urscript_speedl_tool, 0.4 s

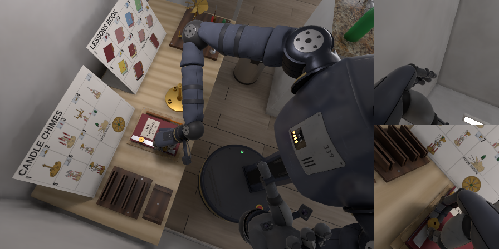R -46 846 227, 1 100 -1, -100 1 4, 15, tips 15 32 123, 23 62 124, 6 62 124, -9 41 57, -21 41 52. L 144 278 12, -30 -70 65, -11 70 70, 96, tips 15 12 123, 21 -106 124, 4 -106 125, -13 -107 122, -28 -104 102. Camera 898, 5 93 37, 100 -6 0

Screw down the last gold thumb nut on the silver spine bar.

speedl(in_tool([-0.001, 0.002, 0.000, -0.01, 0.00, 2.07]), a=5) # right
rq_move(254) # right
set_thumb([0.000, 0.000, 0.000]) # right
set_index([0.000, 0.000, 0.000]) # right
set_middle([0.000, 0.000, 0.000]) # right
set_ring([-0.002, 0.002, -0.002]) # right
set_little([0.000, 0.000, 0.000]) # right
speedl(in_tool([0.000, 0.000, 0.000, 0.00, 0.00, 0.00]), a=5) # left
rq_move(0) # left
set_thumb([0.000, 0.000, 0.000]) # left
set_index([0.000, 0.000, 0.000]) # left
set_middle([0.000, 0.000, 0.000]) # left
set_ring([0.000, 0.000, 0.000]) # left
set_little([0.000, 0.000, 0.000]) # left
